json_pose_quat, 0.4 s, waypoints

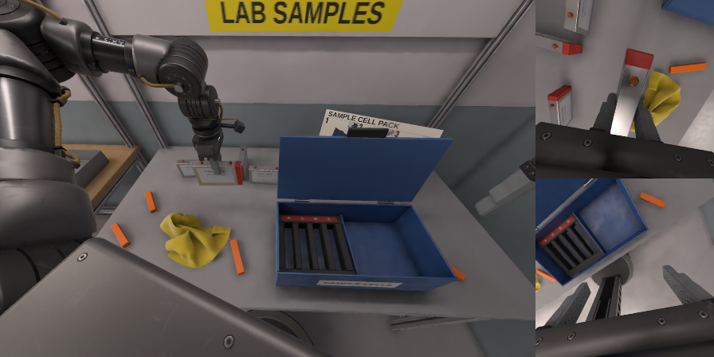R 372 -265 1207, 0 0 -100, 0 -100 0, 110. L 450 332 1028, 0 0 -100, -93 -37 0, 27. Base. Head 22 47. Camera 124 31 1418, 63 25 -73, 37 -93 0
{"right": {"position": [0.372, -0.265, 1.207], "rotation": [0.000, 1.000, -0.001, 0.000], "gripper": 0.110}, "left": {"position": [0.450, 0.332, 1.028], "rotation": [0.001, -0.828, 0.561, -0.001], "gripper": 0.027}, "base": [0.000, 0.000, 0.000], "head": [0.382, 0.819]}

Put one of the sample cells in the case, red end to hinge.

{"left": {"position": [0.400, 0.232, 1.031], "rotation": [0.000, -0.956, 0.293, 0.000], "gripper": 0.012}}
